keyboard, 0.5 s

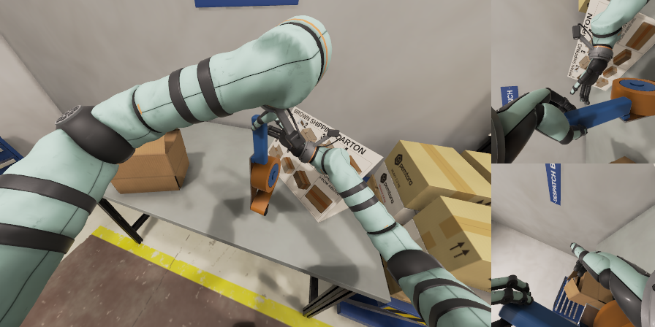R 59 238 403, -89 -37 -25, -32 16 93, 0, tips 54 80 67, 19 67 88, 4 71 94. L 31 181 352, -48 78 40, -62 1 -78, 16, tips 14 -24 104, 17 -52 105, 4 -52 104. Base. Head 0 33. Camera 567, 0 66 76, 100 0 0

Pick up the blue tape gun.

R> a6 f32 s4 L> a1 r3 s6 i1 e10 j1 x15
